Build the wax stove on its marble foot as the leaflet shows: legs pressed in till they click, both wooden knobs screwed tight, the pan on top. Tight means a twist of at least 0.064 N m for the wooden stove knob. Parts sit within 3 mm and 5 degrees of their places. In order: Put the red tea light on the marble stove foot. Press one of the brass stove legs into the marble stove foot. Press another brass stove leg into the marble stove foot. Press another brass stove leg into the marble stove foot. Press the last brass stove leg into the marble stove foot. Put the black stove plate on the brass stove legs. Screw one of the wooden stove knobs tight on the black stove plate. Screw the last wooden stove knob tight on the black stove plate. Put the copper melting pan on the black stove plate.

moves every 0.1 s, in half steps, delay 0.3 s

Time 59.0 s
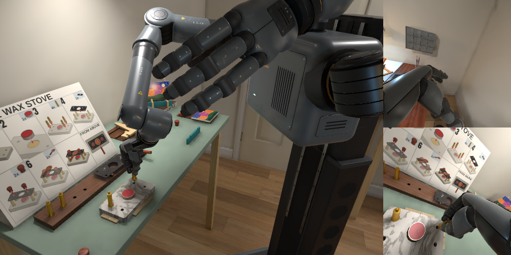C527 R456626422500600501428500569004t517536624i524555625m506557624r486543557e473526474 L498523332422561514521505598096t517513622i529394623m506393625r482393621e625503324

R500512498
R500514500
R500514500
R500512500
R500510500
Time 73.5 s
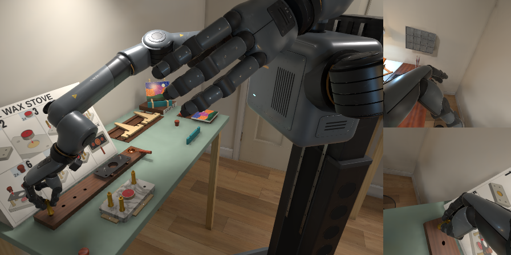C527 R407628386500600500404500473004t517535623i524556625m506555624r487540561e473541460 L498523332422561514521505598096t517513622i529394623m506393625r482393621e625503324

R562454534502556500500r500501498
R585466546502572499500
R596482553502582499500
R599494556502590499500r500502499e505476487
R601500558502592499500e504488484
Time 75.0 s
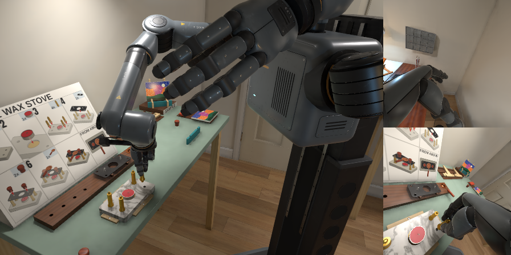C527 R463622417499600500492500600004t517535623i524556625m506555624r486543556e472530465 L498523332422561514521505598096t517513622i529394623m506393625r482393621e625503324

R502500500
hold
R500504498506500501500
R500506498510500502500
R502508499507500504500
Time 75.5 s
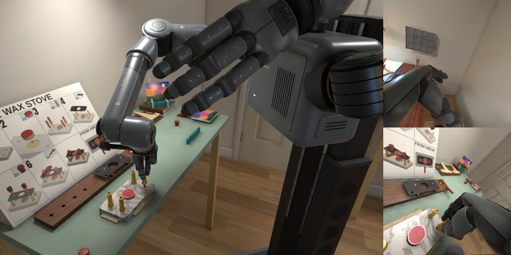C527 R464626418500600501498499600004t517535623i524556625m506555624r486543556e472533465 L498523332422561514521505598096t517513622i529394623m506393625r482393621e625503324

R502512499
R502514500500500500500
R500514502
R500512500
R500510500
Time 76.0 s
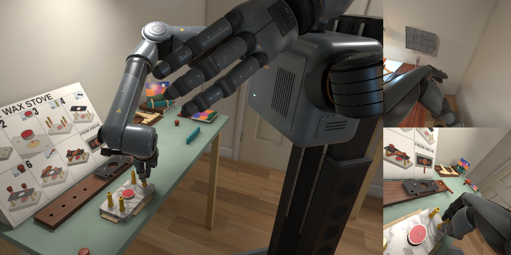C527 R465628418498600506498494600004t517535623i524556625m506555624r486543556e473535461 L498523332422561514521505598096t517513622i529394623m506393625r482393621e625503324

R500508500
Ri500495498m500498499
hold
hold
R500500500
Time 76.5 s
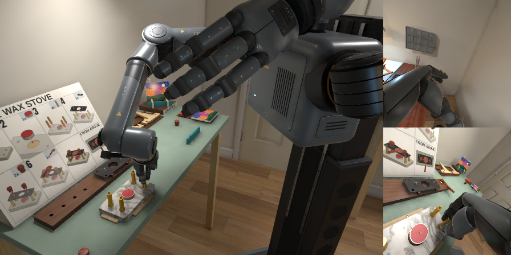C527 R464630418498600505498495600003t517536623i524556625m506555624r486543556e473537461 L498523332422561514521505598096t517513622i529394623m506393625r482393621e625503324

R502494500
R502494500
R500494500
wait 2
R500498500t500505499i500496499m500498499
Rt500502500i500499500m500499500
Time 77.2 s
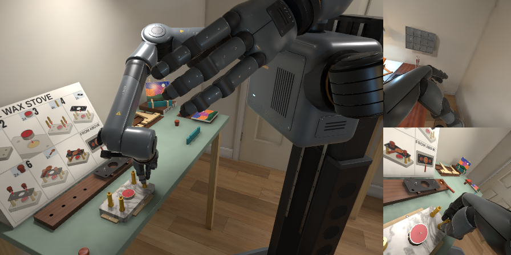C527 R464630418499600505498495600004t517535623i524556625m506555624r486543556e473536461 L498523332422561514521505598096t517513622i529394623m506393625r482393621e625503324

R502484500t500499500i500501500m500501500
R499468504500498500500t500500499i500500499m500500499
R486452513500486500500t500500499i500500499m500501499
R469448525498470500500t500499500i500502500m500502500
R446462544496448499500t500493501i501508501m500509501r500498504
R425480559499430498500t500487501i501513501m500514501r500499505
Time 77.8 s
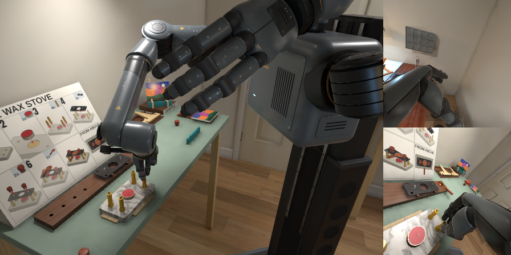C527 R464627418498600505498495600006t516534623i524557625m506556624r486543556e473534462 L498523332422561514521505598096t517513622i529394623m506393625r482393621e625503324

R415494567499420498500t500483500i502516500m500517500r500499505
R415504567499418498500t500482500i502517500m500518500r500499506
R423520561499424498500t500482500i502518500m500518500r500499505
R435536552499432498500t500486500i501514500m500514500r500499504e518490560
R458546535500450498500t500493500e510504535
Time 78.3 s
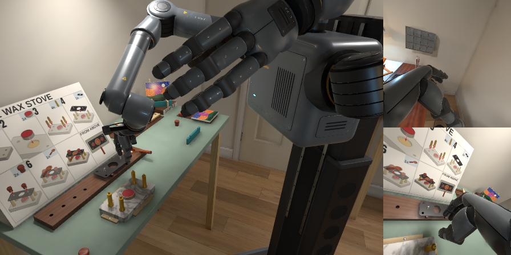C527 R446619432499600502441498581036t517520624i526572625m506572625r487541561e474521479 L498523332422561514521505598096t517513622i529394623m506393625r482393621e625503324

R480544515500468500500r500500501
R493528504498486500500
R498510501
hold
hold
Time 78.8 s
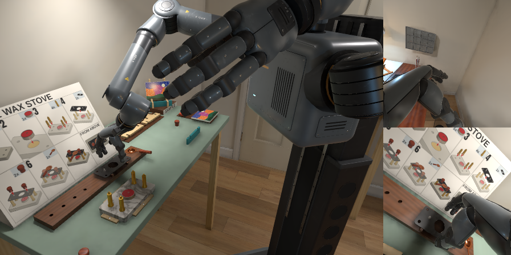C527 R433628442501600501410500543068t516505624i527589625m506589625r487540566e477519493 L498523332422561514521505598096t517513622i529394623m506393625r482393621e625503324

R500508500
R500516500500498500500
R500522500
R500524500
R500522500
R500518500
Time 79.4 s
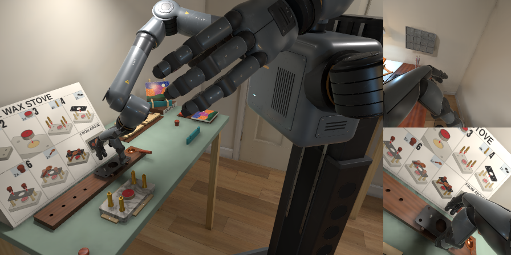C527 R433630442501600500410500543068t516505624i527589625m506589625r487540566e477521492 L498523332422561514521505598096t517513622i529394623m506393625r482393621e625503324

R500510500
R500506502
hold
hold
Rt500503500i500498500m500497500
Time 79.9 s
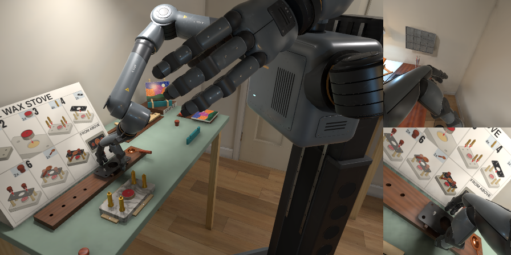C527 R433635442501600501409500542068t516505624i527589625m506589625r487540566e476524491 L498523332422561514521505598096t517513622i529394623m506393625r482393621e625503324

Rt500505500i500496500m500495500
Rm500495500
Rt500504500i500496500m500495500
Rt500504500i500496500m500495500
Rt500504500i500496500
Rt500502500i500499500m500499500
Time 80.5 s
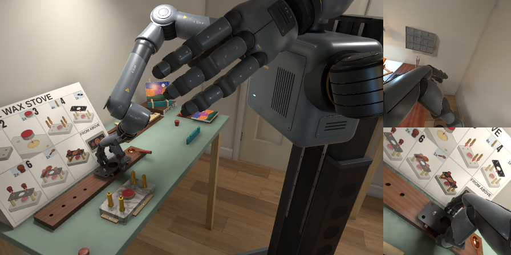C527 R433636443501600500409500542060t517508624i527585625m506585625r487540566e476524491 L498523332422561514521505598096t517513622i529394623m506393625r482393621e625503324

Rt501506500i500498500m500497500r500500498
Rt501511499i500496500m500495499r500500497
Rt501512499
Rt501513499i500494500m500493499r500500497
Rm500492499r500500497
hold
Ri500494499r500500497
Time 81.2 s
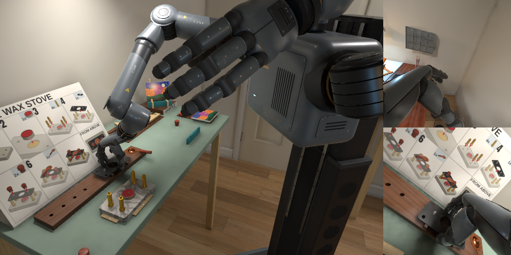C527 R433636443501600500409500542054t517511624i527582625m506582625r487540564e476524491 L498523332422561514521505598096t517513622i529394623m506393625r482393621e625503324

hold
R502498499
R502490499r500501498
R500482500
R500474500
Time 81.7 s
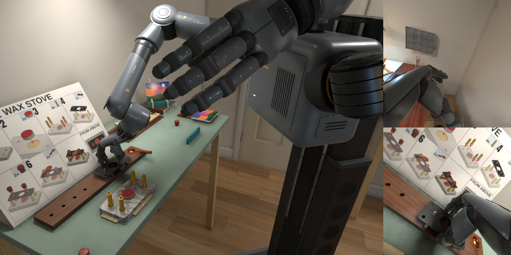C527 R433636443501600501409500542054t517512624i527581625m506581625r487540560e476524491 L498523332422561514521505598096t517513622i529394623m506393625r482393621e625503324

R503466497t500513499r500501499
R508452485
R518444471
R533448444500498500500
R546460423
